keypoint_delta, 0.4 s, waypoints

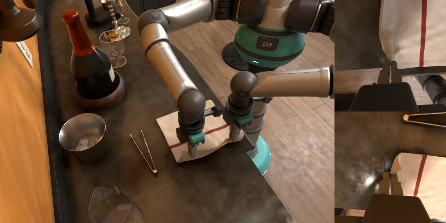R 21 688 401, 0 100 -1, -38 1 92, 4. L 156 688 455, 0 100 -1, -38 1 93, 4. Camera 773, -6 77 64, 100 8 0

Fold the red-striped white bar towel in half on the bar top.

R470473579501501496498500505 L469472580502500498499500507
